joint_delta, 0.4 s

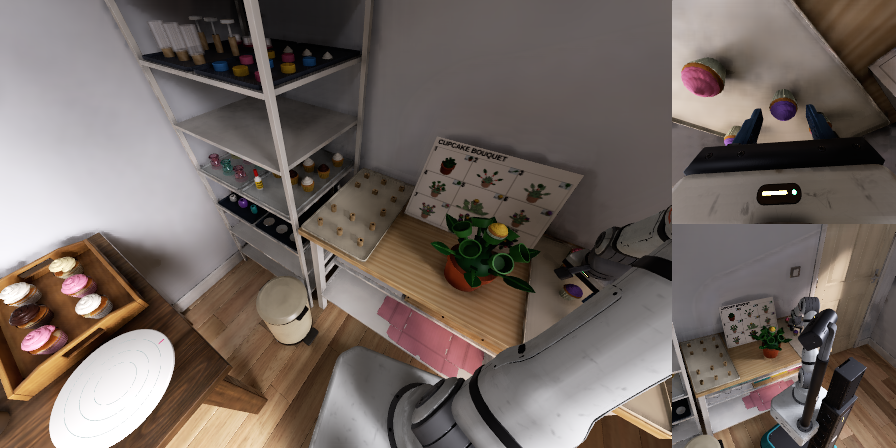R joints 36 29 109 -19 26 39, 509 -358 55, 17 -29 -94, 86 51 0, 62. Torso joints 390. Base. Camera -1 177 641, 64 23 -74, 34 -94 0

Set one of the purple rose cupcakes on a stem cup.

R502517498483483516456 B500500500
